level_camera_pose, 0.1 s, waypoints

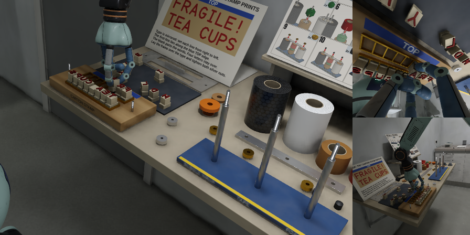R -111 524 932, 2 96 -28, 80 -18 -57, 27, tips 0 28 102, 16 9 146, -16 7 147. Base. Camera 589, 6 56 83, 99 -11 0
R472631483502596472580482443027t500500500i500500500m500500500 B500500500

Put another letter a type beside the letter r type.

R473631483502597475580484442012i490499496m510499496 B499500500
